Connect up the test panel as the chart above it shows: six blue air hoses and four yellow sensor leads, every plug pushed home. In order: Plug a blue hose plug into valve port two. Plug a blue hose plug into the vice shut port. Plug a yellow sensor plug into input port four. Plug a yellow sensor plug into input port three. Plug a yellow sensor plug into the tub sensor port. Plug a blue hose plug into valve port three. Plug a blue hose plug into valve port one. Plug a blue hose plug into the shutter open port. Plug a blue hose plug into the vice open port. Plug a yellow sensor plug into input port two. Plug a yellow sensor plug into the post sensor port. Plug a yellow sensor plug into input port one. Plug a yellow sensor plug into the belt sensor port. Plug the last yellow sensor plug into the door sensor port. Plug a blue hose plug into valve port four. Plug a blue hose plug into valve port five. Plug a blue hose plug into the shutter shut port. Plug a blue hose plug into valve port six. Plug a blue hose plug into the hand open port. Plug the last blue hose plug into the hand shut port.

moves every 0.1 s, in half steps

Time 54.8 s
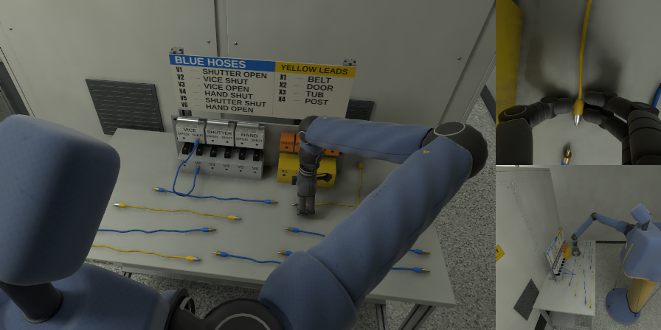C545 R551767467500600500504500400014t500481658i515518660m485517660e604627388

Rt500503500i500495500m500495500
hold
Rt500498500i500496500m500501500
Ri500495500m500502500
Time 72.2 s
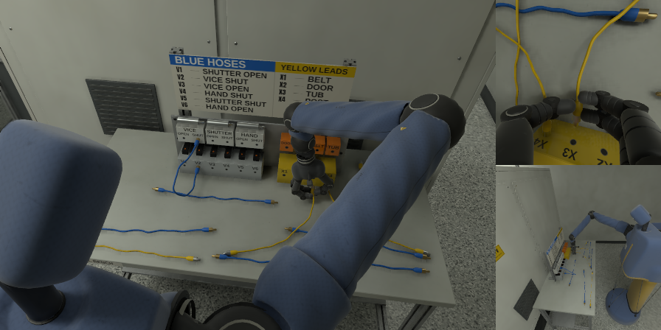C545 R561757473524597499403524509004t500484658i515508660m485514660e592617398

R502496529497498499500
R502496529
R504496528499498498500
R502494520
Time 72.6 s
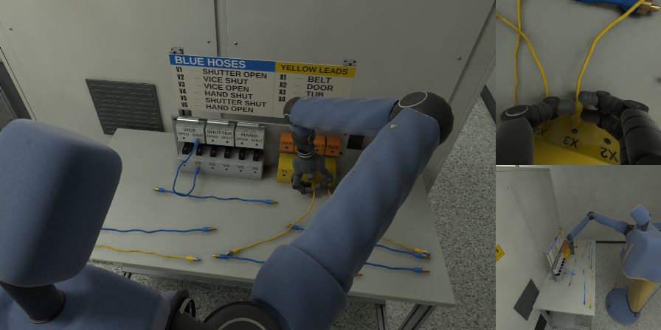C545 R562757480524597497403524507004t500484658i515508660m485514660e588618401

R498494513
R498496508
R499496507
R499496507
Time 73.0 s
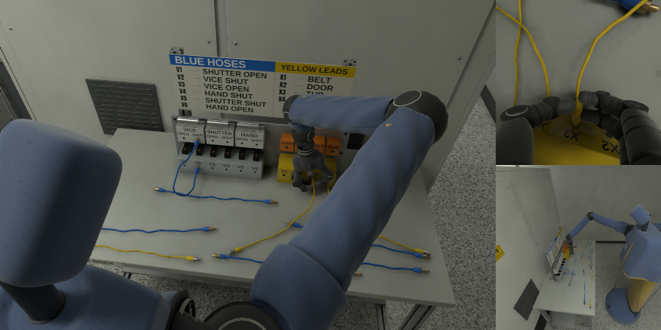C545 R562757482524597497403525507004t500484658i515508660m485514659e587618403

R499496507
R498496505
hold
hold
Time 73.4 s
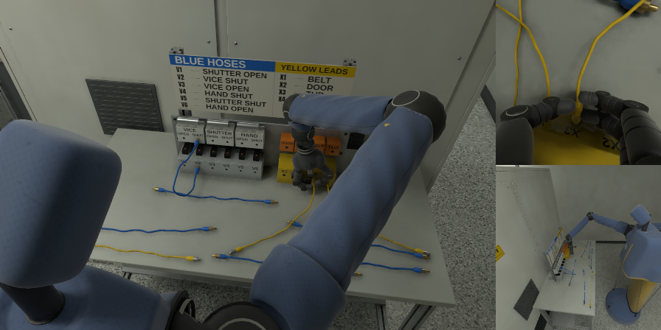C545 R562757483524597497403525507004t500484658i515508660m485514659e586619403

R499496507
R500496513
R501496518
R500496521
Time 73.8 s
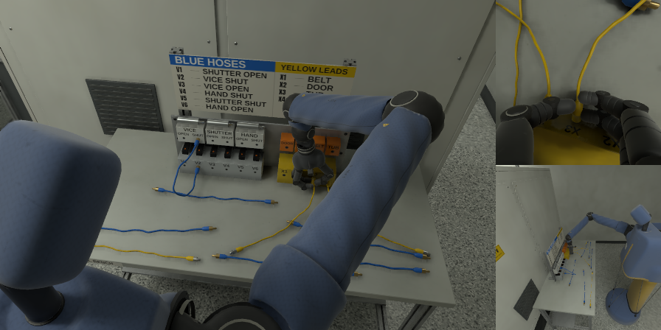C545 R562757485524597497403525507004t500484658i515508660m485514659e586619404

R500496516
R499496514
hold
hold
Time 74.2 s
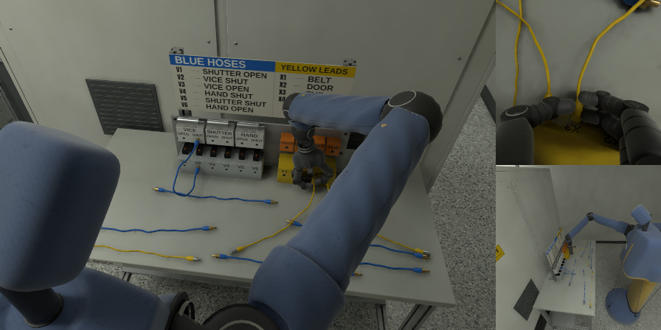C545 R562757485525597497403525506004t500484658i515509660m485514659e585619404

hold
hold
hold
hold
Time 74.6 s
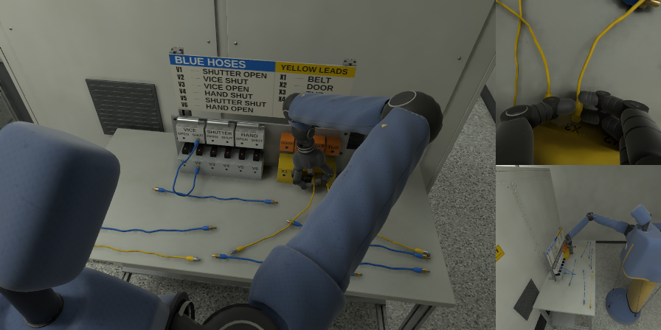C545 R562757485525597498403525506004t500484658i515509660m485514659e585619404

R498496508
R497496504
R497496499
R497496495e498498501
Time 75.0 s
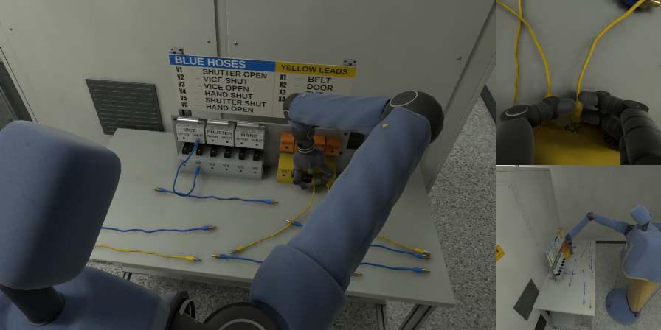C545 R562757485525597498403525506004t500484658i515508660m485514659e586619404

hold
hold
hold
hold
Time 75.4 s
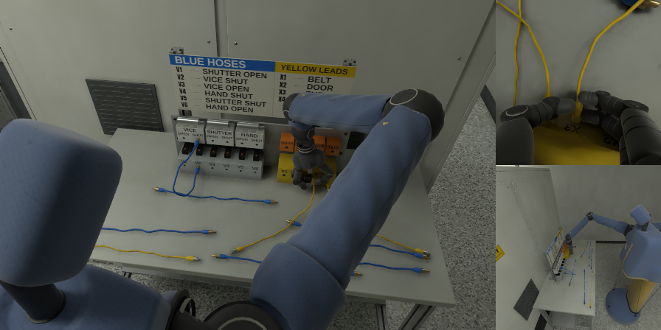C545 R562757485524597498403524507004t500484658i515508660m485514659e586618404

hold
hold
Rt500517489i500485491m500485492
Rt500510494i500494495m500492496
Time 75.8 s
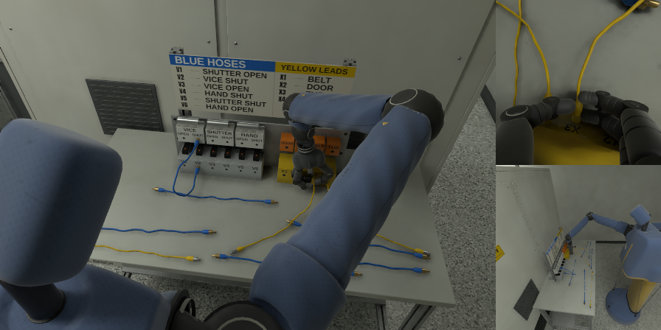C545 R562757485524597497403524507004t500484658i515508660m485514659e586618404

Rt500498499i500507499m500503499
Rt500493501i500513500m500508501
Rt500492501i500513500m500508501
Rt500493501i500510500m500507501
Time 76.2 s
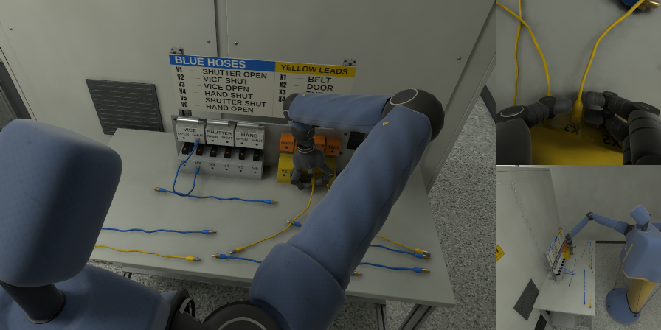C545 R562757484524597497403524507020t500478659i515520660m485521660e586618404

Rt500497500i500504500m500503500
Rt500500499i500500501m500501500
Rt500501500i500499500m500499500
R497496499
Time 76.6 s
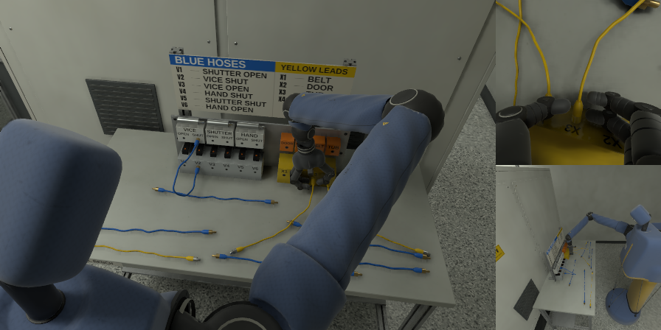C545 R562757484524597497403525507023t500476658i515522660m485522660e586618404

hold
hold
hold
hold
R498492496
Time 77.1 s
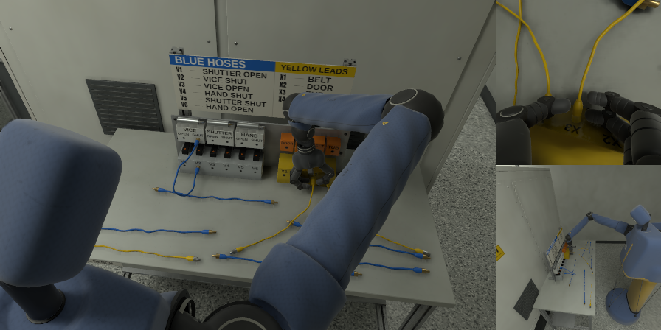C545 R562757485524597497403525507023t500477659i515522660m485522660e585618404

R497482495
R493470492500498500500
R488462486
R473462471499490503500
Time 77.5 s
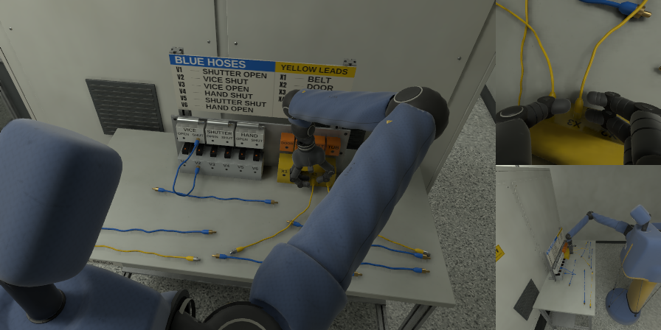C545 R561752483524597498403524506023t500477659i515522660m485522660e587615402

R448474451500474504500
R430486433500456504500e520480478
R420496423497438506500e527490474
R416496420496428509500e543514465
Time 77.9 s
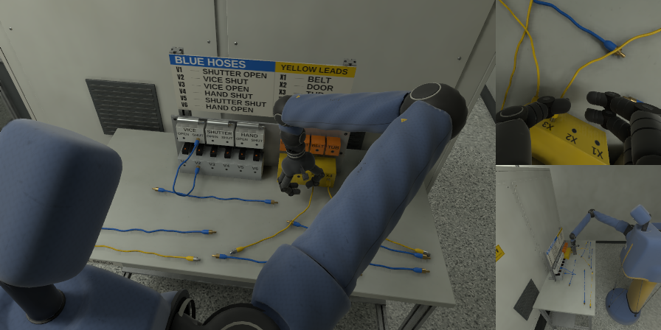C545 R548749471521598504405521476023t500477659i515522660m485521660e592610396

R417500422496422509500e543520465
R419504421494420510500e534512470
R417502422491420509500e534532475
R418502424490420507500e527534483
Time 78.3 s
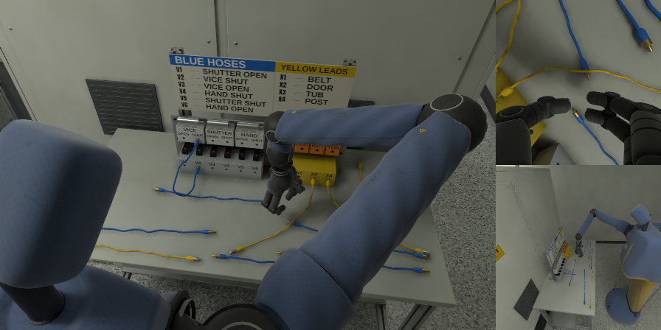C545 R531750455511599510433515427023t500477659i515522660m485521660e599614390

R421502425492420507500e513518491
R418502424491420505500e497502504
R418502424488420504500e487500514
R414502426488418504500e477500524
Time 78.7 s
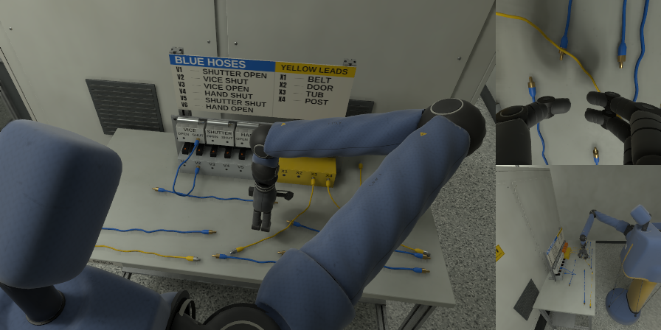C545 R514751439502600508486508401023t500477659i515522660m485521660e598615392

R416504425489420501500e467498532
R419502426491428500500e455498538
R423502430491442500500e453500539
R434500440493458499500
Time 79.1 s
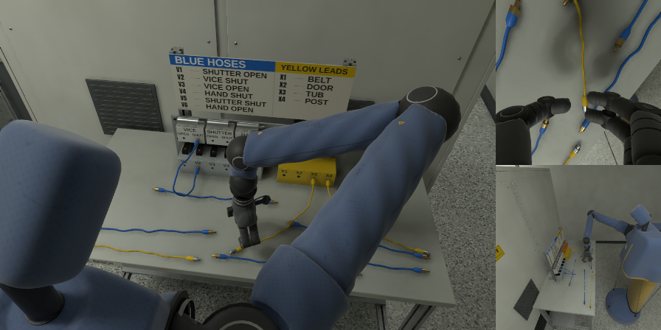C545 R497752423500600502537501407023t500477659i515522660m485521660e588613400

R453500455496478500500
R471498472498492501500
R486498487
hold
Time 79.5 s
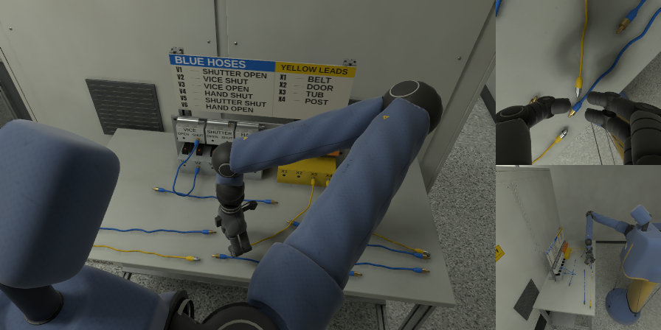C545 R490752417500600500547500412023t500477659i515522660m485521660e583614404

hold
hold
R506510503500502500500
R516524509500504500500
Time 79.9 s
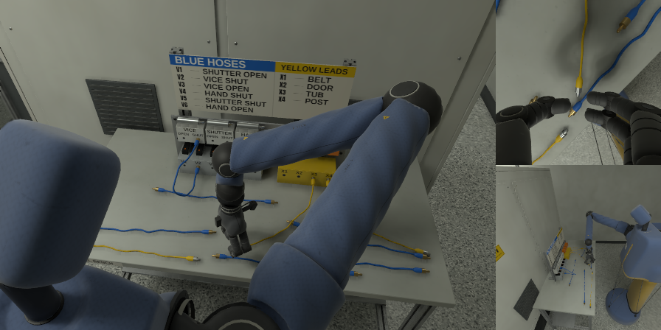C545 R490753417500600500547500411023t500477659i515522660m485521660e584614404

R525534512500506500500
R525540513501506497500
R517542511e505528502
R505540509e503528505
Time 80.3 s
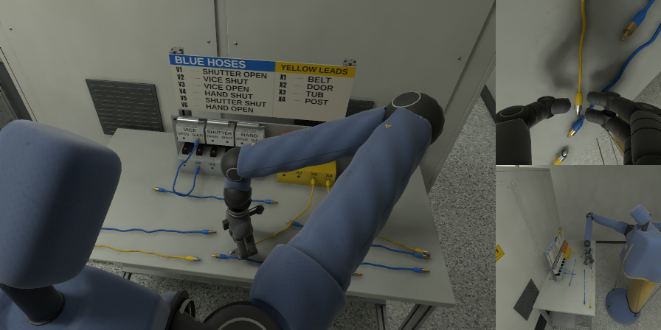C545 R496762420501600499543499410023t500477659i515522660m485521660e586620404

R492526515e499520507
R486514524e490514510
R487510518e495512507
R493510508e497514504
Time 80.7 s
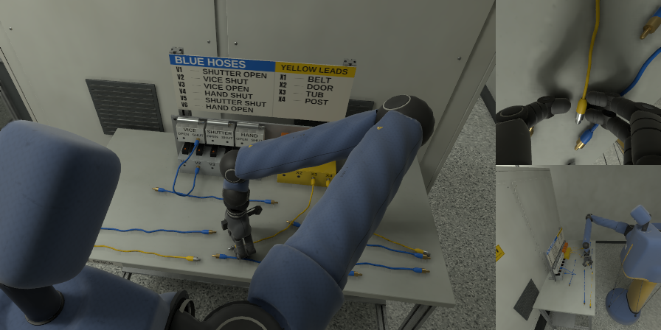C545 R494766424501600499543499410023t500477659i515522660m485521660e583624406

R498506501e506508499
Re505504497
hold
R497502499500500500500
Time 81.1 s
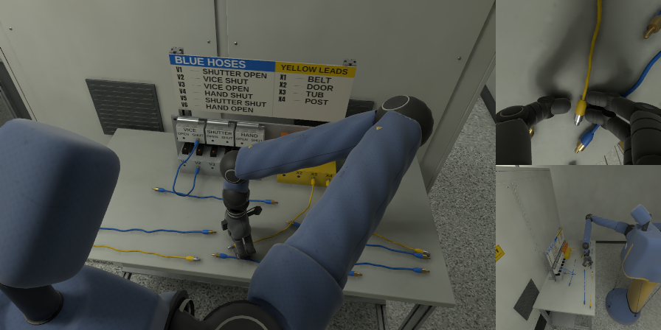C545 R494767425501600500543500410022t500477658i515522660m485521660e583624407

Ri500500501
Rm500501501
hold
hold
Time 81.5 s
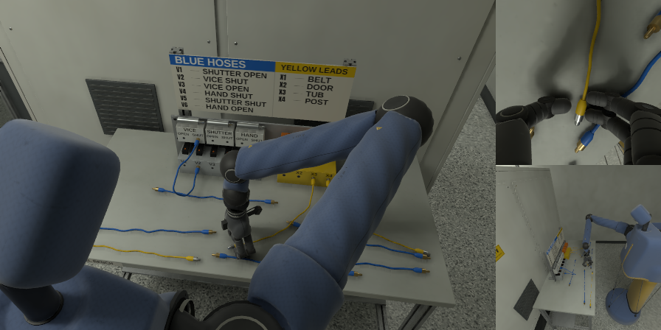C545 R494767425501600500543499410022t500477658i515522660m485521660e583624407

Rt500499501
Ri500499501
hold
hold
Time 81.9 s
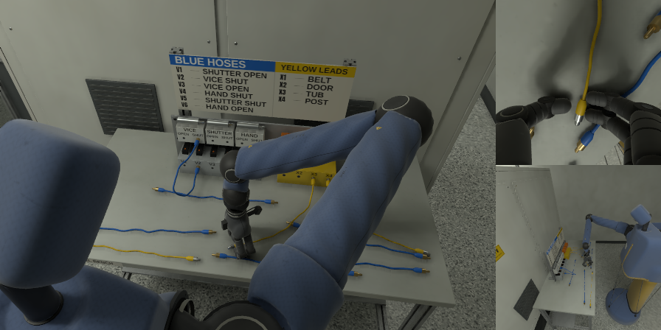C545 R494767425501600500543499410021t500477658i515521660m485521660e583624407

Rt500499502m500501502
Ri500500501
hold
hold
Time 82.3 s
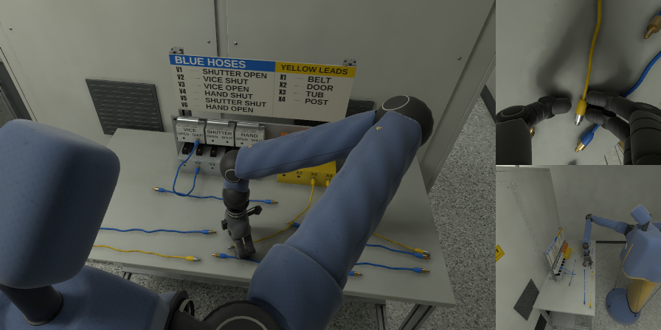C545 R494767425501600500543499410021t500478659i515521660m485521660e583624407

hold
Rt500498501i500501501
hold
hold
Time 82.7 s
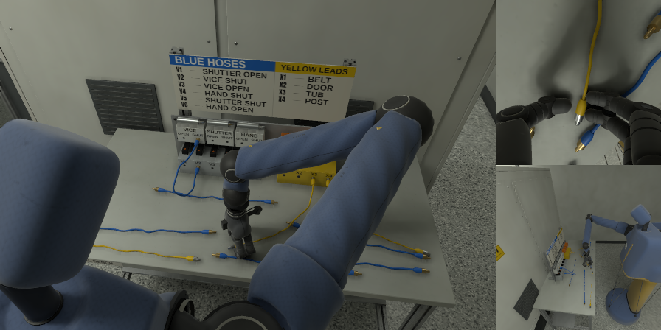C545 R494767425500600500543499410021t500478659i515521660m485521660e583624407

hold
R501502493500508500500t500504500i500495500m500495500
R503500489500514500500
R501500490500518500500t500505500i500495500m500495500
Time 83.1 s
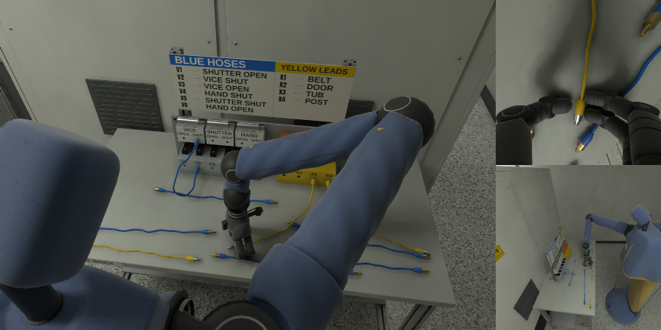C545 R494767424500600499539499408016t500480658i515518660m485518660e584625406

R499500494502518499500t500504500i500495500m500495500
R498500496502514499500i500495500m500495500
R496500497500510500500t500498500i500495500m500500501
R497500499500506500500i500495500m500501500
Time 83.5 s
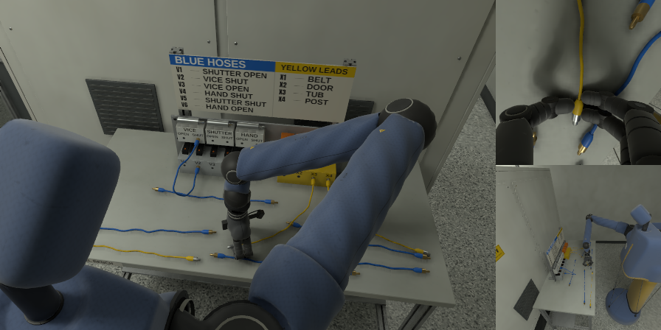C545 R495767423500600500529500404010t500482659i515513660m485515660e585625406

Ri500495500
Ri500495500
Rt500505499i500498499m500497499
Rt500512494i500493495m500491496
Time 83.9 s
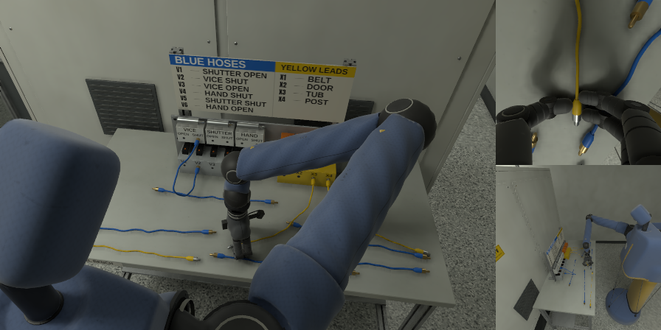C545 R495767424500600500528500404010t500480658i515509660m485516660e585625406

Rt500519490i500488492m500485493
Rt500519489i500485491m500484492
Rt500518489
Rt500518489m500484492
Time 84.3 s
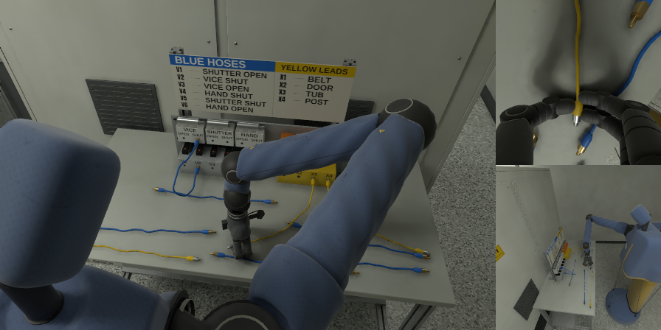C545 R495767423500600500528500404005t500484658i515509659m485514659e585625406

hold
hold
R497498499
hold
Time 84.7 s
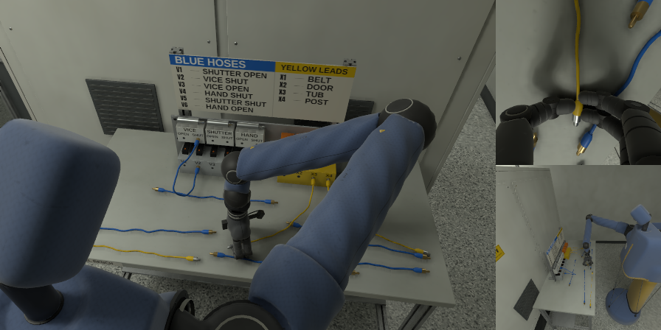C545 R495767424500600500528500404005t500484658i515509659m485514659e585625406

hold
hold
hold
hold
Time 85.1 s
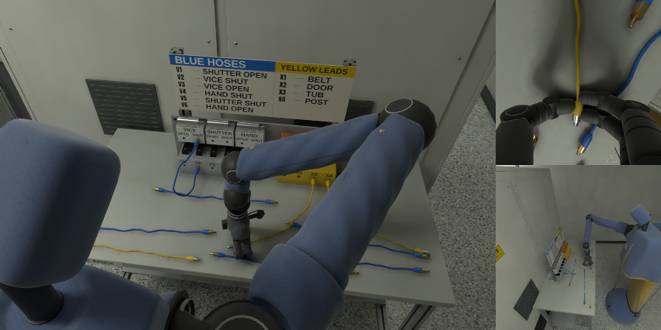C545 R495767424500600500528500404005t500484658i515509659m485514659e585625406

hold
hold
Rt500516490i500487493m500486493
Rt500514492i500488494m500487494
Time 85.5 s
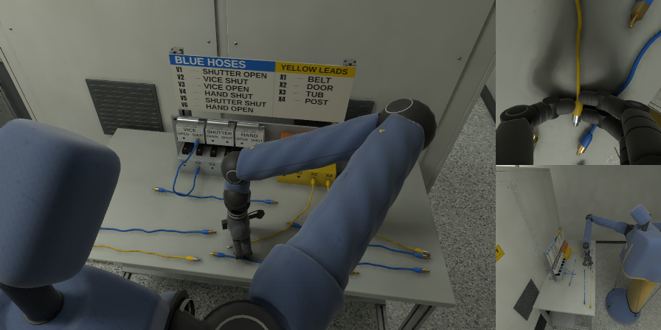C545 R494767424500600500528500404005t500484658i515509659m485514659e585625406

Rt500516490i500487493m500486493
Rt500518489i500485492m500484492
Rt500519488i500484491
hold
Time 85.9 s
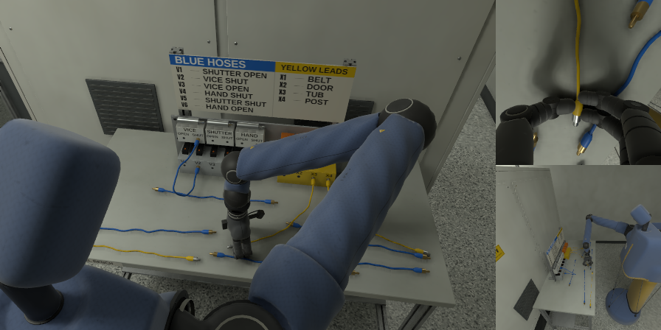C545 R494767424500600500528500404005t500484658i515509659m485514660e585625406

Rm500483491
hold
hold
hold
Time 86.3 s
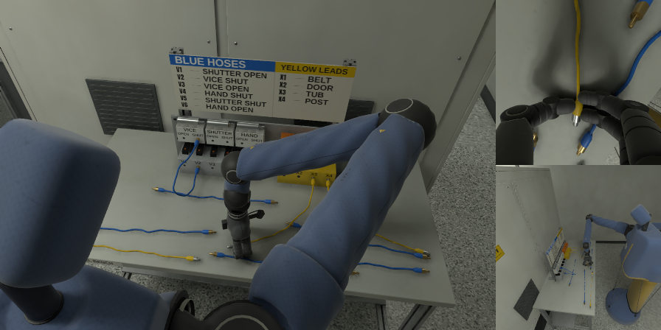C545 R495767424500600500528500404004t500484658i515508659m485514660e585625406

hold
hold
hold
hold
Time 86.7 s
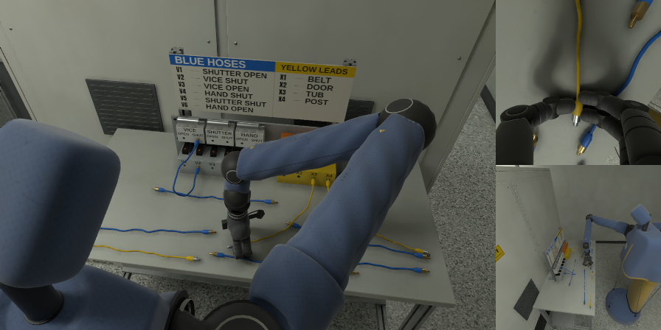C545 R495767424500600500528500404004t500484658i515508659m485514660e585625406

R499480498
R504458503500504500500e513470486
R524432519500514500500t500516490i500487493m500486493e527452470
R546414534500524500500t500514492i500489494m500488494e541446453
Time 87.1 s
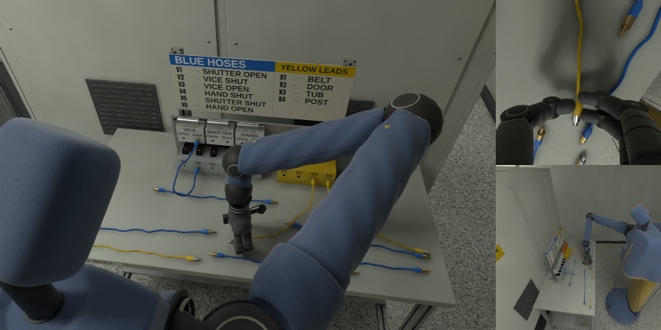C545 R497759425500600500524500403004t500484658i515508659m485513660e587619403

R563400550500534500500i500488494m500487494e553444439
R572398554500538500500t500517490i500487493m500485493e553448437
R577408558499540498500t500519488i500485491m500484492e546458443
R577424558499540498500t500520487i500484490m500483491e539468450
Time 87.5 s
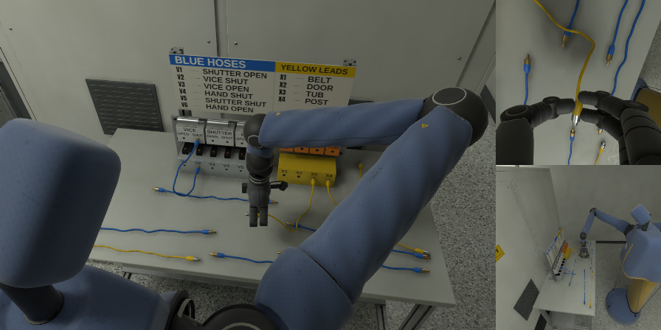C545 R512739436500600500498500400004t500484659i515508660m485513660e598608390

R581446561499546498500e535484456
R585464561500554500500e532498462
R591478562502566499500e530510468
R593486563502574499500e527516474
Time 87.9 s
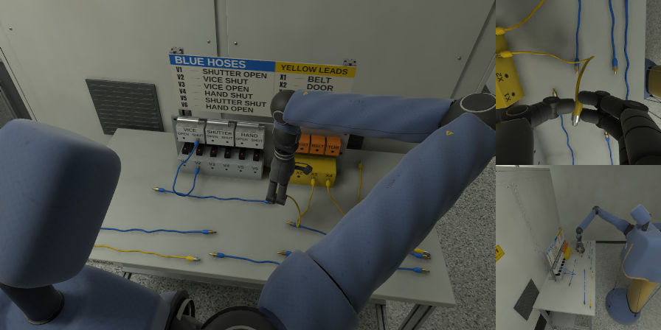C545 R530730450499600500459499409004t500484659i515508660m485513660e605606381

R595492562502580499500e523520479
R593492563502584499500e517522486
R592492561502584499500e513520491
R591488562504582498500
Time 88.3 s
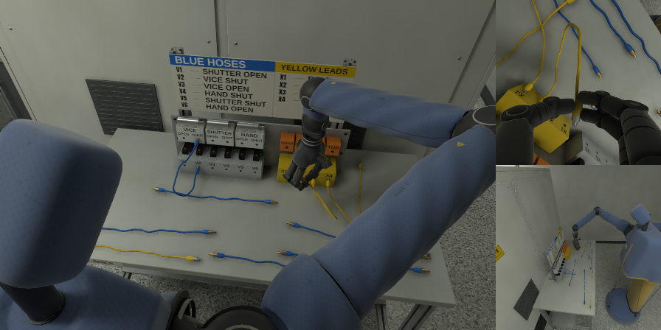C545 R551729463499600500414499449004t500484659i515508660m485513660e609609377

R594488565504582498500
R592490564504576498500
R582498563503556496500e490518519
R565504558503534496500e481512528
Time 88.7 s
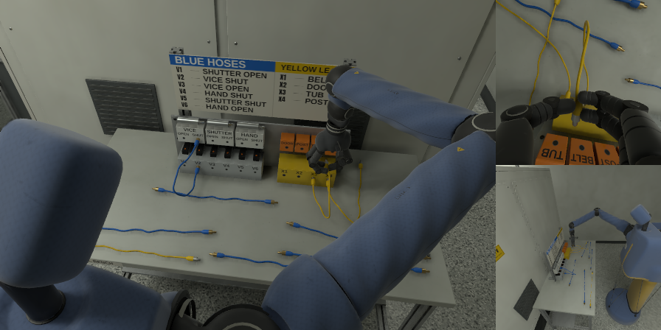C545 R571728477499600502400499500004t500484659i515508660m485513660e609613378

R536510546501516497500e479512529
R511514533e479514529
R498510517
Rt500517489i500487492m500486492
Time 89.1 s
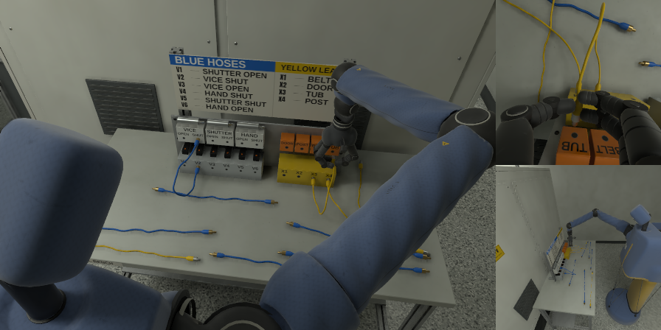C545 R576731485500600501400500507004t500484659i515508660m485513660e606615383

Rt500514492i500489494m500488494
hold
hold
R497496499
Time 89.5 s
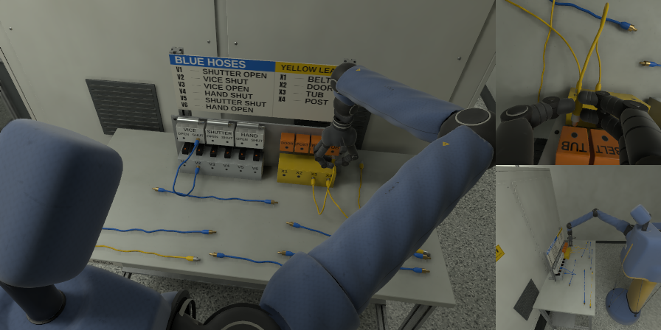C545 R576731485501600502400500507004t500484659i515508660m485513660e606615383

hold
hold
hold
hold
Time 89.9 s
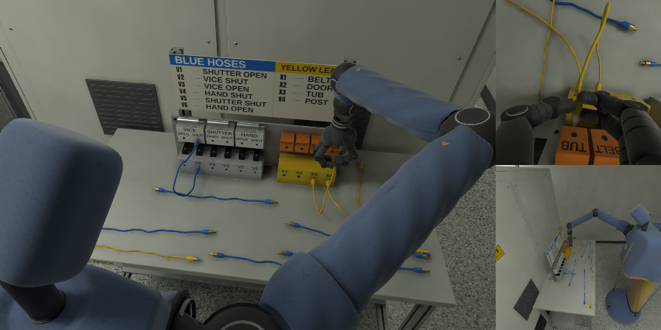C545 R576731485501600502400501507004t500484659i515508660m485513660e606615383

hold
hold
hold
hold
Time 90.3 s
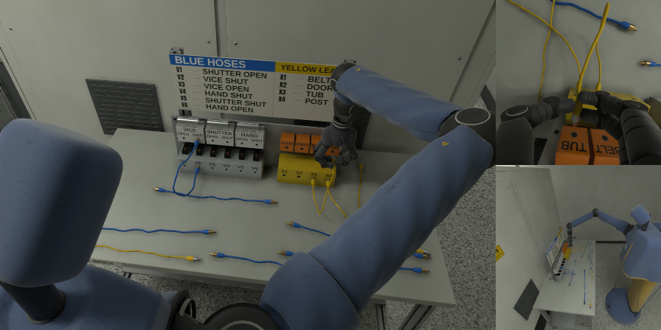C545 R576731485501600502400501507004t500484659i515508660m485513660e606615383

hold
hold
hold
hold
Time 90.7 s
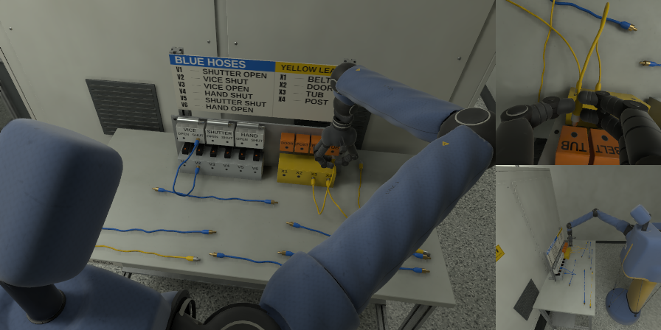C545 R576731485501600502400501507004t500484659i515508660m485513660e606615383

hold
hold
R498494513496498500500
R498492526492496502500
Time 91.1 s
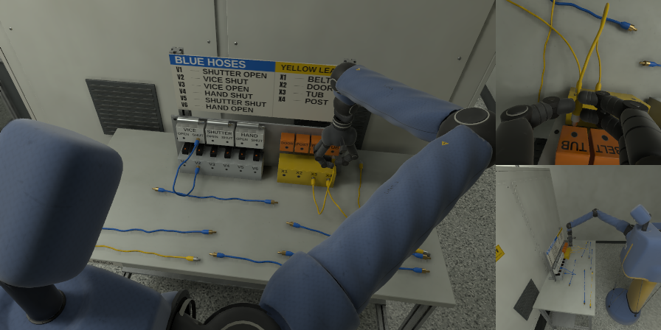C545 R576731486500600501400500506004t500484659i515508660m485513660e605614384

R497494524494496501500t500516490i500488493m500487493
R499498512t500515491m500488494
R500496504
R501496506
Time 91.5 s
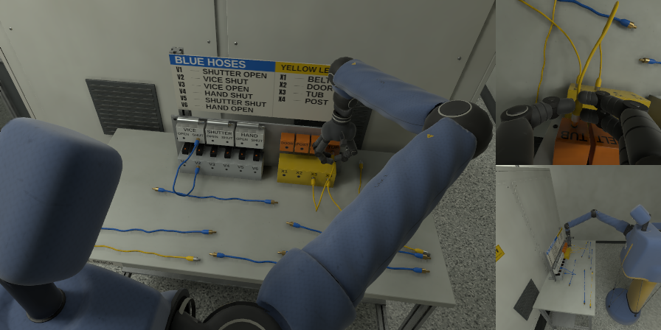C545 R576731490500600498400500505004t500484659i515508660m485513660e601615389

R499496507
R498496508
Rt500517490i500487493m500486493
Rt500519488i500485491m500485492
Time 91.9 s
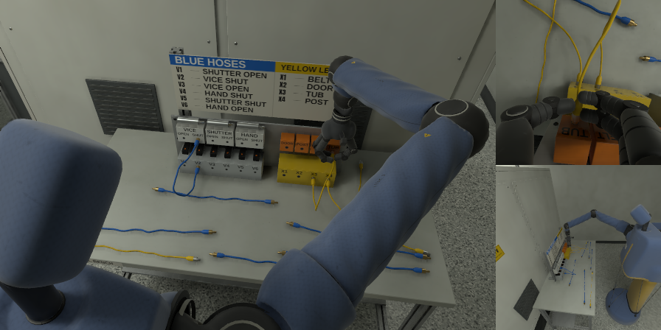C545 R577731491500600498400500505004t500484659i515508660m485513660e600615390

Rt500520487i500484490m500483491
R498496501
hold
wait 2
R499496507
